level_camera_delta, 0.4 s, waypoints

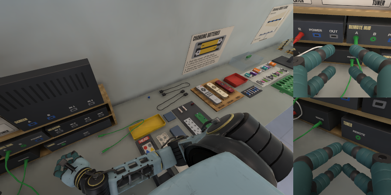R -320 520 147, -82 38 43, 46 0 89, 0, tips 18 -7 131, 19 8 131, -19 7 131, -19 -8 130. L -496 440 50, -54 31 78, 82 0 57, 19, tips 19 18 131, 19 -18 131, -19 -18 131, -19 18 131. Base. Head -40 46. Camera 1418, 0 72 70, 100 0 0

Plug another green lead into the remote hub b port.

R542497520499463498516t500491500i500508500m500509500r500491501 L500500500500500500499t500499500i500501500m500500500r500500500 B500500500 E501500
